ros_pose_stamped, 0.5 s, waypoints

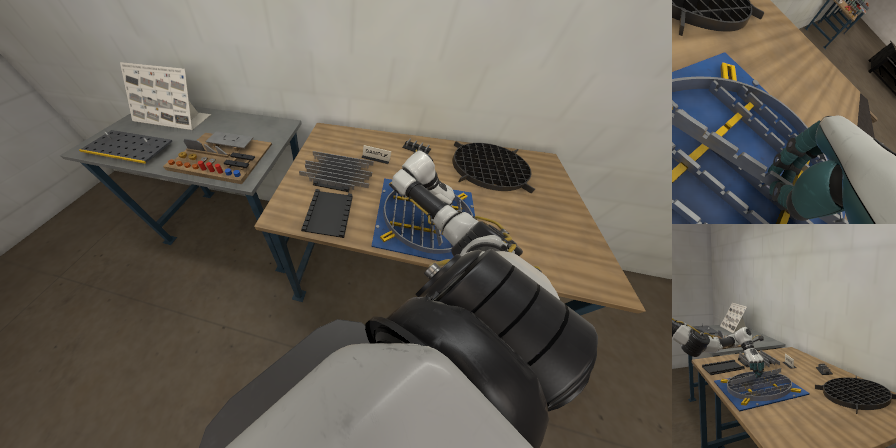R 263 -679 81, -3 -3 -100, -69 -72 4, 0, tips 15 39 124, 24 53 125, 6 53 125, -10 42 56, -22 42 51. Base. Head -38 52. Camera 49 -53 698, 48 -38 -79, -62 -79 0
pose: {position: {x: 0.2632, y: -0.6791, z: 0.0815}, orientation: {x: 0.928, y: -0.371, z: -0.007, w: 0.021}}
gripper: {position: 0.0000}
thumb: {thumb_x: 0.0147, thumb_y: 0.0386, thumb_z: 0.1239}
index: {index_x: 0.0238, index_y: 0.0531, index_z: 0.1253}
middle: {middle_x: 0.0064, middle_y: 0.0529, middle_z: 0.1253}
ring: {ring_x: -0.0098, ring_y: 0.0423, ring_z: 0.0562}
little: {little_x: -0.0222, little_y: 0.0421, little_z: 0.0510}
base: {forward: 0.0000, left: 0.0000, turn_left: 0.000}
head: {pan: -0.664, tilt: 0.908}

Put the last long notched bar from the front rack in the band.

pose: {position: {x: 0.2371, y: -0.7221, z: 0.0735}, orientation: {x: 0.893, y: -0.450, z: -0.011, w: 0.025}}
thumb: {thumb_x: 0.0168, thumb_y: 0.0509, thumb_z: 0.1195}
index: {index_x: 0.0218, index_y: 0.0465, index_z: 0.1223}
middle: {middle_x: 0.0053, middle_y: 0.0473, middle_z: 0.1225}
ring: {ring_x: -0.0099, ring_y: 0.0425, ring_z: 0.0561}
little: {little_x: -0.0215, little_y: 0.0412, little_z: 0.0515}
base: {forward: 0.0000, left: -0.0005, turn_left: 0.000}
